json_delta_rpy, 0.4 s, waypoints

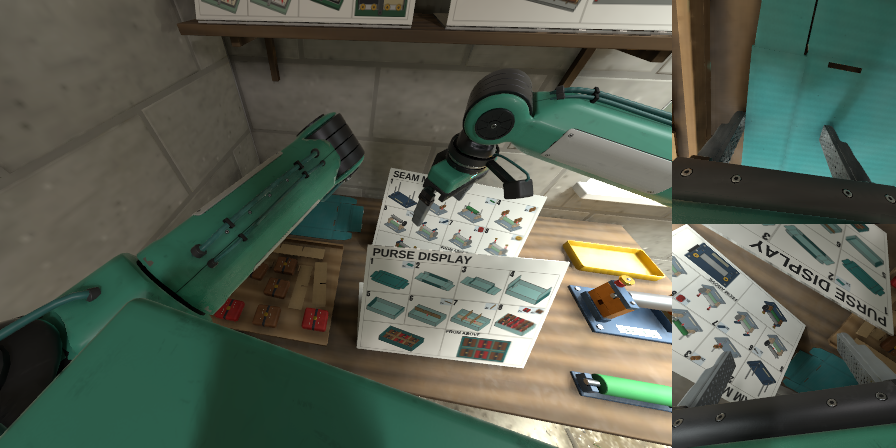R 513 -84 1203, 14 2 -99, -76 65 -9, 110. L 624 370 874, 3 1 -100, 99 14 3, 80. Base. Head 17 49. Camera 129 22 1530, 63 20 -75, 29 -96 0

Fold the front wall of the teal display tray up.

{"right": {"position": {"x": 0.7, "y": 0.0, "z": 0.0}}, "left": {"position": {"x": 2.5, "y": -1.3, "z": 0.0}, "rotation": {"roll": -0.9, "pitch": 4.8, "yaw": 0.0}, "grip": 0.69}, "base": {"forward": -0.2, "left": -0.2, "turn_left": 0.0}, "head": {"pan": 0.1, "tilt": 0.0}}
